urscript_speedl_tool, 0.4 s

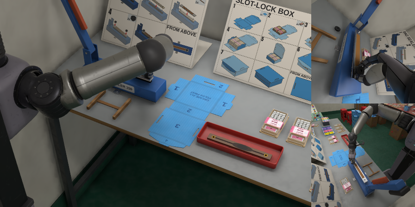R -61 1145 1447, 0 100 -1, -46 1 89, 18, tips 13 23 104, 20 54 105, 6 54 105, -8 36 47. Camera 1239, -2 67 75, 100 3 0

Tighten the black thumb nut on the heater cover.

speedl(in_tool([0.001, -0.001, 0.001, 0.01, 0.01, 1.57]), a=5)
rq_move(246)
set_thumb([0.000, 0.000, 0.000])
set_index([0.000, 0.000, 0.000])
set_middle([-0.001, 0.003, 0.002])
set_ring([0.000, 0.002, -0.002])
